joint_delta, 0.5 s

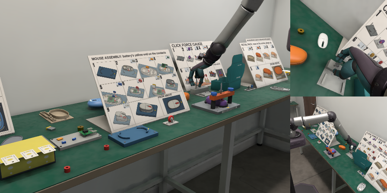R joints 22 81 15 65 17 0 -42, 706 -116 856, 0 0 -100, 100 0 0, 30, tips 15 24 124, 24 70 125, 6 69 125, -10 41 66, -21 39 60. Torso joints 871. Base. Camera -227 1056 1187, 73 -63 -27, -65 -76 1

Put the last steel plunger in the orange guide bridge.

R499499500502500499500489t500505500i500494500m500495500r500500500l500500500 B500500500
